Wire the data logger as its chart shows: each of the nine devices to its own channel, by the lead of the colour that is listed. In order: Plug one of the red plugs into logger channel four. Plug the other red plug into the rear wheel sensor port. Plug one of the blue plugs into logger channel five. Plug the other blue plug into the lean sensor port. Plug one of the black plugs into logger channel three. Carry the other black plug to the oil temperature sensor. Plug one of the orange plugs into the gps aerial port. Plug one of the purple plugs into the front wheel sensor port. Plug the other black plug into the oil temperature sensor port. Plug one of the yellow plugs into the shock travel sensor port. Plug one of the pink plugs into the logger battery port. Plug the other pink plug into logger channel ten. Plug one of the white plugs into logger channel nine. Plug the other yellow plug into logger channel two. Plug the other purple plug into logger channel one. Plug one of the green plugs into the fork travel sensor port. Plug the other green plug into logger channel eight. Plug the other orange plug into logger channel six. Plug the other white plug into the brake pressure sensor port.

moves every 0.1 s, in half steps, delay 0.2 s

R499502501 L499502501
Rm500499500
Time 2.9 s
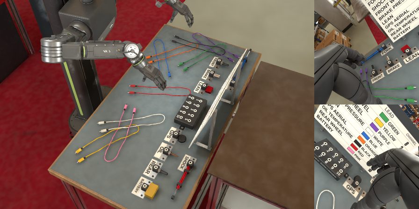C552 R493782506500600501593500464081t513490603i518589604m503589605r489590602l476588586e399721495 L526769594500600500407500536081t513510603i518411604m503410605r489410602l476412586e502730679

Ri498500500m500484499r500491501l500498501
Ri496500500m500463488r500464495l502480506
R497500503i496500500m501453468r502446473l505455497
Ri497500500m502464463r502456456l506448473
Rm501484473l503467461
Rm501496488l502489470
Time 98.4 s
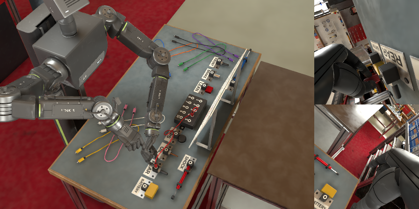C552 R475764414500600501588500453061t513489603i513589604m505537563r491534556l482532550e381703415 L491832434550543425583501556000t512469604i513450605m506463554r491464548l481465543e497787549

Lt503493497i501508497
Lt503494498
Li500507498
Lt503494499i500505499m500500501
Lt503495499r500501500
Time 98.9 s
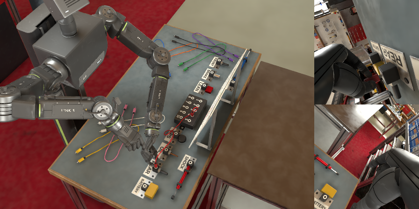C552 R475764414500600501588500453061t513489603i513589604m505537563r491534556l482532550e381703415 L491832434550543425583501556001t512469604i513450605m506462553r491464547l481465543e497787549

Lr500501501l501501501
Lm500501501
hold
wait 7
R497508500t500503501i500498501
R496518499t500508501i500492501
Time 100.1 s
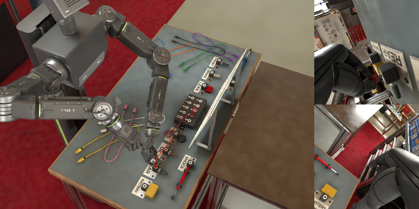C552 R475764414500600501588500453061t513489603i513589604m505537563r491534556l482532550e381703415 L491832434550543425583501556000t513469604i513450605m506463554r491465548l482466544e497787549

R494536494t500510498i500489497
R492550492t500511492i500488491 Lm499500501r500500501
R489560489t500511487i500492488 Ll500500501
R486564486t500510489i500492489 Lt501495498
R486568486t500512493i500490494
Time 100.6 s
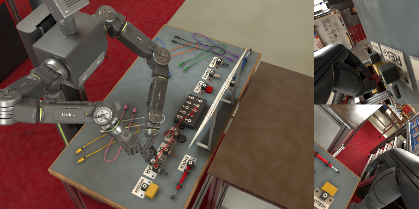C552 R473772413500600501588500453038t513504598i513573598m505537563r491534556l482532550e381706413 L491832434550543425583501556000t513469604i513450605m505463555r491465549l482466544e497787549

R486570486t501511497i501489497
R487570487t501509499i501491499
R487570484t501510500i501489500
R489566486i501495500
R489560486i501495500
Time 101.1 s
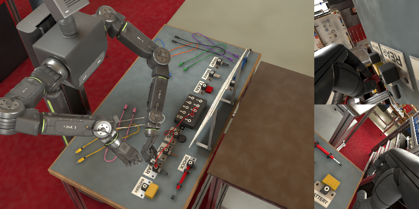C552 R471787409500600501588500453016t514519591i514558592m505537563r491534556l482532550e381712410 L491832434550543425583501556000t513469604i513450605m505463555r491465549l482466545e497787549

R490548490t500504500i500497500
R492534494t500499498i501493497m500500499r500500499
Rt500497500i500498500m501500500r501500500
R497508503t500501500r501500500
Rt501506498i501495498m500500499r500500499
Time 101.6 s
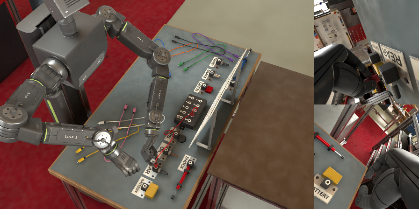C552 R469796406500600501588500453007t514524590i515551590m505537562r492534555l482532550e382718408 L491832434550543425583501556000t513469604i513450605m505463555r491465549l482466545e497787549

Rt501501500i500501500m499500500r499500500
Rt500502499i500498499
Rt500499501i499503502m500500501r500500501
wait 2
Ri500501500
hold
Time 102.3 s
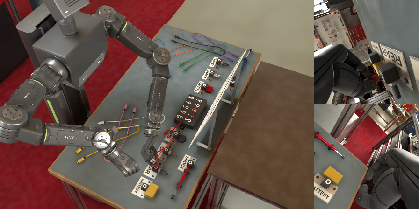C552 R469796406500600501588500453005t515526590i515552592m505537562r492534556l482532550e382718408 L491832434550543425583501556000t513469604i513450605m505463555r491465549l482466545e497787549

R499502504
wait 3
L500498503
L500494503
L499490504
L497486508t500497500i501504499m500500501
L493488516r500500501
L491492523t499497499m500500502l500500501
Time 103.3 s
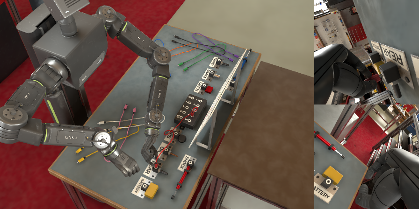C552 R469797406500600501588500453005t515526591i515552592m505537562r492534556l482532550e382718408 L492831434550543425583501556000t514469604i513450605m505463555r491465549l482466545e498786549

L490500527t499496499i500505499
L490506527
L491516523
L493522518
L494524511
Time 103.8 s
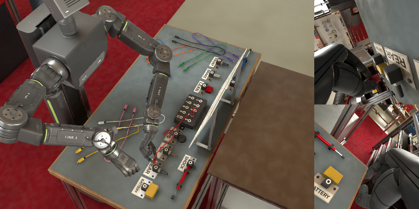C552 R469797407500600501588500453005t515526591i515552592m505537562r492534556l482532550e382718408 L490830439550543425583501556001t513470604i513450606m505463557r491465550l482466546e499787554

L499526507
L500526503
L500522500
L499518499
L499512499499500499500
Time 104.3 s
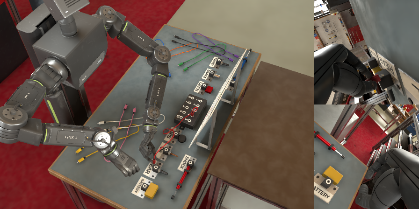C552 R469797407500600501588500453005t515526591i515552592m505537562r492534556l482532550e382718408 L489835441550543425583501556001t513470604i513450606m505463557r491465550l482466546e496791555

hold
hold
hold
L500504503
L500504500
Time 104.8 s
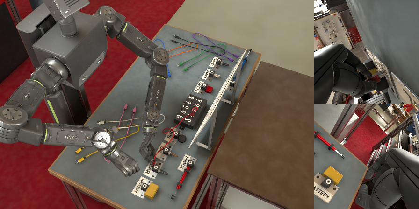C552 R469796407500600501588500453005t515526591i515552592m505537562r492534556l482532550e382718408 L489837440550543425583501556001t513470604i513450606m505463557r491465550l482466546e495792555

L501504499
L503502497
L504502496
L507502496
L508502494
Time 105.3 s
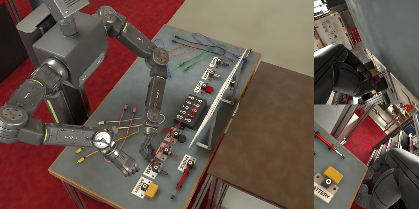C552 R469796407500600501588500453005t515526591i515552592m505537562r492534556l482532550e382718408 L489838440550543425583501556001t513470604i513450606m505463557r491465550l482466546e495792554

L510504493
hold
hold
hold
Lt499497499i501504499
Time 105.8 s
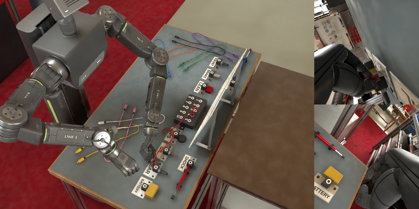C552 R468796407500600501588500453005t515526591i515552592m505537562r492534556l482532550e382718408 L490838440550542424583501555001t514470604i513450606m505463557r491465550l482466546e495792554

Lt499499500i500502500
Lt500499500i500499500
Lt501500500
Lt501501500i500497500
hold
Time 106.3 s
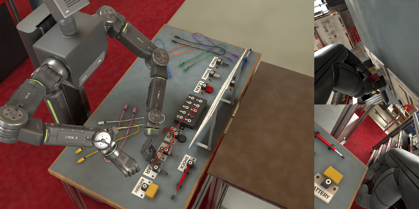C552 R469797407500600501588500453005t515526591i515552592m505537562r492534556l482532550e382718407 L491838439550543425583500556004t513472605i513449606m505463557r491465550l482466546e495792553

L499500501
hold
hold
hold
Lm500500501r500500501l500500501
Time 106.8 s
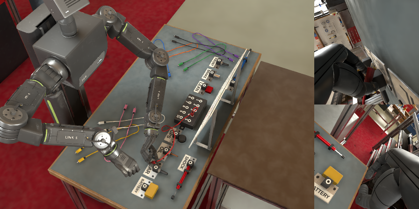C552 R469797407500600501588500453005t515526591i515552592m505537562r492534556l482532550e382718408 L491838438550543425583500556006t514473605i513447606m505463557r491465550l482466546e495792553

hold
hold
hold
Lt499500500m500500501r500501501
Lm500500502r500501502l501501502
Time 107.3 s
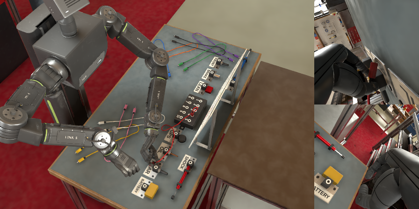C552 R469797407500600501588500453005t515526591i515552592m505537562r492534556l482532550e382718408 L490838439550543425583500556006t514473605i513447606m505463558r491465551l481466547e495792553

Lt499501499m500501503r500501503
Lm500500502r500500502
Lr500500501l500500501
Lt499500500m500500501r500500501l500500501
hold
Lt499503500i499498499m500500501
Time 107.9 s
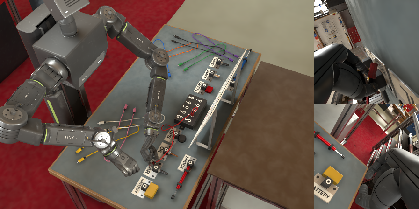C552 R469797407500600501588500453005t515526591i515552592m505537562r492534556l482532550e382718408 L490838439550543425583500556007t513474604i513447606m505463561r491466554l482467549e495792553

L497500506t500505500i500496499
L494500511
L489498520i500497500
L484494527
L480486528
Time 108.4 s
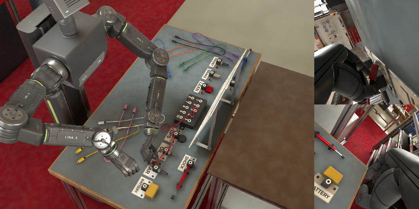C552 R469797407500600501588500453005t515526591i515552592m505537562r492534556l482532550e382718408 L490838439550543425583500556013t513478604i513443605m505463562r492466555l482467549e495792554

L480480525
L483472523
L486466520
L490462516
L494460511
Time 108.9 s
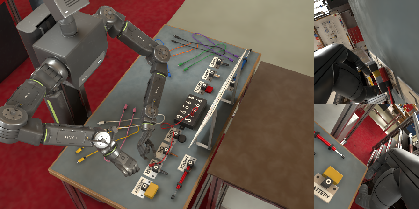C552 R469797407500600501588500453005t515526591i515552592m505537562r492534556l482532550e382718408 L486834444550542425583500556013t513479604i513443605m505463562r492466555l482467549e497791559

L497462508
L497462506
L497466503
L497468503
L499478501
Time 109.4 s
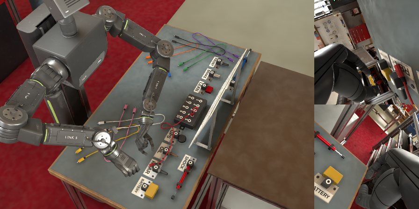C552 R469797407500600501588500453005t515526591i515552592m505537562r492534556l482532550e382718408 L485825446550542425583500556013t513479604i513443605m505463562r492466555l482467549e502784561

L499484501
L500492503
hold
hold
hold
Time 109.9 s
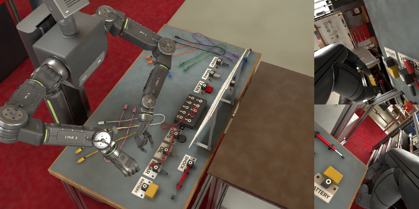C552 R469797407500600501588500453005t515526591i515552592m505537562r492534556l482532550e382718408 L485821446550543425583500556013t513479604i513443605m505463562r492466555l482467549e503782561

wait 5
L496498499501498501500t500498500i500501500
L493496496503496503500t500497500i500503500
L492496494507490504500t500496499i500504499m500500498r500500498l500500499
L493496493510486507500t500499500i500501500m500500501r500501501l500500501e507480473
L492498492514480511500t500497499i500503499m500500499r500500499l500500499
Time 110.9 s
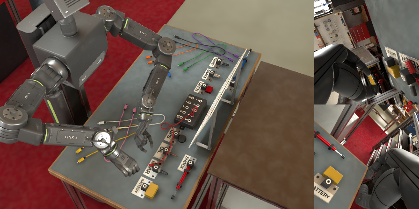C552 R469797407500600501588500453005t515526591i515552592m505537562r492534556l482532550e382718408 L484820446551545427582501558010t513476604i513445605m505463561r492466555l482467549e504781559

L496500490517476514500t500502501i500499501m500500501r500500501l500500501
L496502490520472517500t500498500i500502500l501500500
L496502490518470518500t500502501i500498501m500500501l500500501
L496504490518470518500
L500504492518470521500
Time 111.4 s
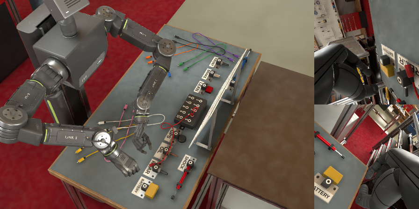C552 R469797407500600501588500453005t515526591i515552592m505537562r492534556l482532550e381718408 L484820443558559443570501572008t513475604i513446605m505464562r492466555l482467550e504778552

L503504492517470523500
L503504492517468523500
L503508492514468523500
L500508492514470523500
L500508492513470524500
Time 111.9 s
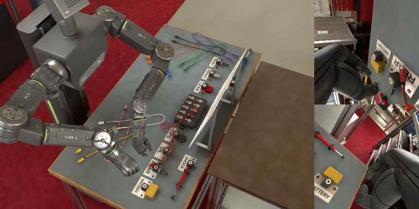C552 R469797407500600501588500453005t515526591i515552592m505537562r492534556l482532550e382718408 L484822442557575466551500586010t513477605i513444606m505464562r492466555l482467550e501777544

L501508493511470525500
L504508493508470525500
L506510494508468525500
L504510493508468525500e486500477
L504512493507470527500
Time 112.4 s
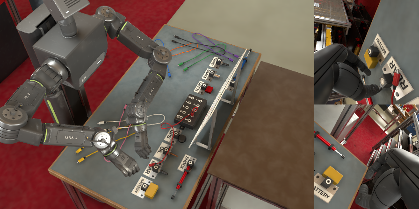C552 R469797407500600501588500453005t515526591i515552592m505537562r492534556l482532550e382718408 L485824440548586483532501595010t513477605i513444606m505464562r492466555l482467550e499778540

L504512493504470527500
L504514496503470525500
L504514496503470525500
L504516496501472524500
L506520497500476523500
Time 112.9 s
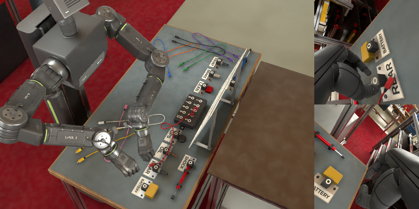C552 R469797407500600501588500453005t515526591i515552592m505537562r492534556l482532550e382718408 L486827439530595498507500600010t513477605i513444606m505464562r492466555l482467550e495780535

L504522499499480518500
L501522499499486513500
L500518500
L499512501500496503500
hold
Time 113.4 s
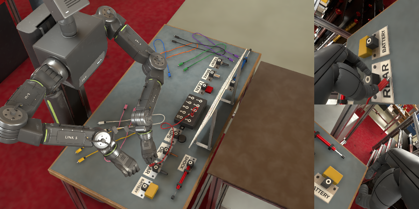C552 R469797407500600501588500453005t515526591i515552592m505537562r492534556l482532550e382718408 L486832438518598501493500600010t513477605i513444606m505464562r492466555l482467550e492784535

hold
hold
L500506503
L500510503
L500516503
L500520503499500499500
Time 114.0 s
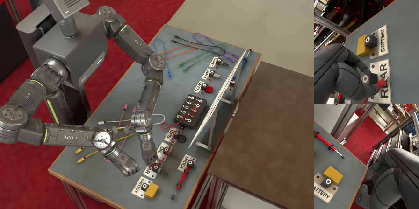C552 R469797407500600501588500453005t515526591i515552592m505537562r492534556l482532550e382718408 L486833438517598502492500600010t513477605i513444606m505464562r492466555l482467550e491784535

L501526501
L500530500
L500528500
L501526501
L501520501
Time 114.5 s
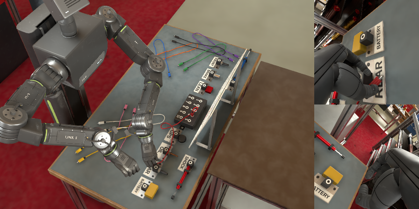C552 R469797407500600501588500453005t515526591i515552592m505537562r492534556l482532550e382718408 L487838438518598501492500600010t513477605i513444606m505464562r492466555l482467550e490786534

L503518503
L500514503
L500512503
hold
hold
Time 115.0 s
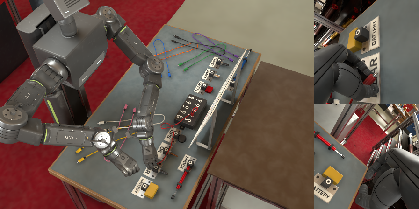C552 R469796407500600501588500453005t515526591i515552592m505537562r492534556l482532550e382718408 L487842438518598501492500600010t513477605i513444606m505464562r492466555l482467550e489788534

Li499500500
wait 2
Lt500494500i500506500
hold
Li501507500
L501504504500500500500t500494500i501509499
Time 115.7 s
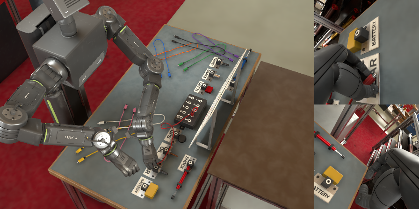C552 R469796407500600501588500453005t515526591i515552592m505537562r492534556l482532550e382718408 L487842438518598501492501600006t512473605i512446606m505464562r492466555l482467550e489788534

Lt500495500i501509499
Lt500499500i501507499
L501504504t501494497i502509497m500500499r500500499l501500499
Lt501493497i502510496m500500497r500500497l501500498
Lt501490497i502511497
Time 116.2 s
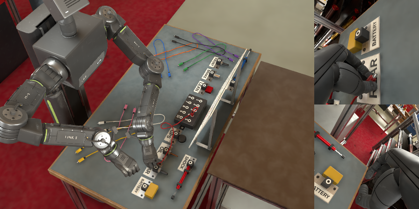C552 R469797407500600501588500453005t515526591i515552592m505537562r492534556l482532550e382718408 L487841438518598500493501600003t512472605i513450607m505464562r492466555l482467550e489788534

Lt501491498m500500497l500500498
Lm500500497r500500498l500500498
Lr500500498
hold
L499500504i501509497m500500498r500499498l500499498
L496496504
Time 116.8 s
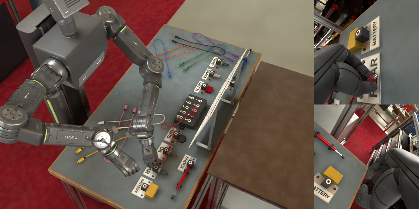C552 R469796407500600501588500453005t515526591i515552592m505537562r492534556l482532550e382718408 L487841438518598501492501600002t512472605i514451607m505463557r492466551l482467547e489788534

L492486506499498501500
L486476508499496504500i501508498e511488503
L477468514500492508500t501492498i501507498m500500501
L467466521497486514500r500500501l500500501
L456466527496480521500
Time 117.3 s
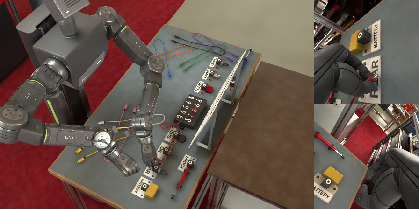C552 R469796407500600501588500453005t515526591i515552592m505537562r492534556l482532550e382718408 L485838439516599501490501600002t512471605i513450607m505463556r492465549l482466545e490787536

L449470531494476525500t502492498m500500501
L443476531493474530500
L441482531491472528500
L439490532490470530500t501491498i501508498
L438498537489470528500t501491497i501509497
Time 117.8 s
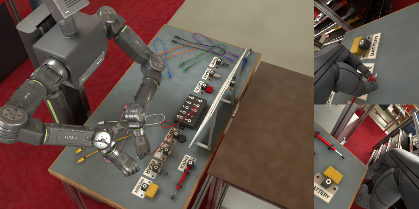C552 R469797407500600501588500453005t515526591i515552592m505537562r492534556l482532550e382718408 L474832445497600497473502596002t513472605i513451606m505463557r492465550l482466546e490792541

L438502539487472530500t501490497m500500499e479544538
L438504542486472528500r500500499l500500499
L438508539484472527500
L436512535484474524500
L441518528486478520500
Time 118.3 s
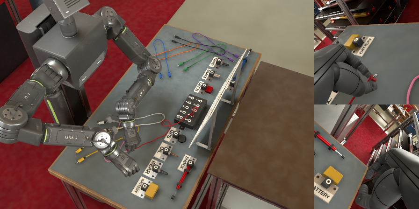C552 R469797407500600501588500453005t515526591i515552592m505537562r492534556l482532550e382718408 L460831453478596484451503587002t513471605i513451606m505463556r492465550l482466545e484802551

L453522521490484513500t501491498i501508498
L469522514494490508500t501492498i501507498
L480518511r500500501l501500501
L487514507497498503500i501508498m500500501
hold
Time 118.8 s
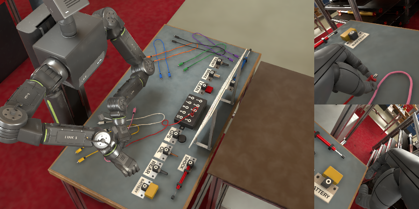C552 R469796407500600501588500453005t515526591i515552592m505537562r492534556l482532550e382718408 L450835456471592475441504581002t513471605i513450607m505463556r492465550l482466545e477809556

hold
hold
hold
L499504504
L497506506
L497510506
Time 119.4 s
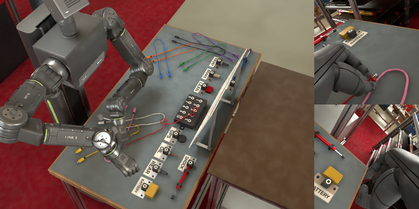C552 R469797407500600501588500453005t515526591i515552592m505537562r492534556l482532550e382718408 L449836457470592474441504581002t513471605i513450607m505463557r492465551l482466546e476810557

L497514506e503498500
L497516503
L497518503
L497518503
L499516501
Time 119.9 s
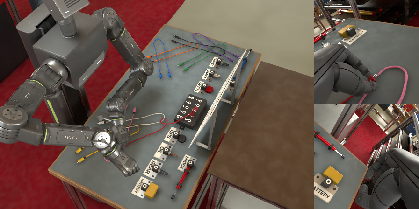C552 R469796407500600501588500453005t515526591i515552592m505537562r492534556l482532550e382718408 L449838457470592474441504581002t513471605i513450607m505463557r492465551l482466546e476810558

L499512501
L500510503
L500506503
hold
hold
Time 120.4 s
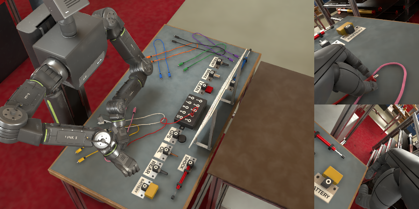C552 R469797407500600501588500453005t515526591i515552592m505537562r492534556l482532550e382718408 L449841457470592474441504581002t513471605i513450607m505463557r492465551l482466546e475811558

Lt502493498
hold
hold
hold
hold
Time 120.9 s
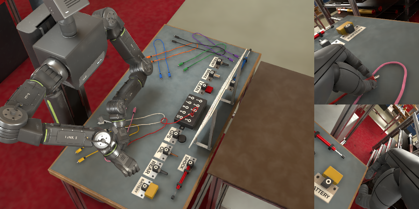C552 R469797407500600501588500453005t515526591i515552592m505537562r492534556l482532550e382718408 L449841457470592474441504581000t514469605i513452606m505463557r492465551l482466546e475811558

hold
hold
hold
hold
hold
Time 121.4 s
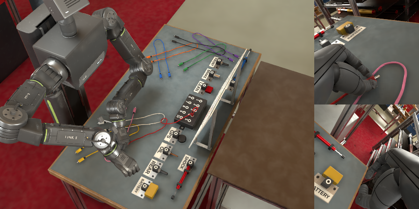C552 R469797407500600501588500453005t515526591i515552592m505537562r492534556l482532550e382718408 L449841457470592474441504581000t514469605i513452606m505463557r492465551l482466546e475811558

hold
Lt500494498
hold
hold
hold
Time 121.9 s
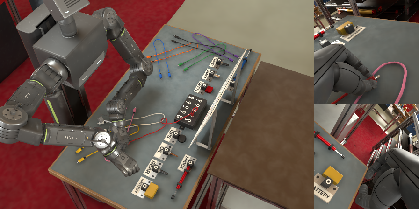C552 R469797407500600501588500453005t515526591i515552592m505537562r492534556l482532550e382718408 L449841457470592474441504581000t514469605i513452606m505463557r492465551l482466546e475811558

hold
hold
hold
hold
hold
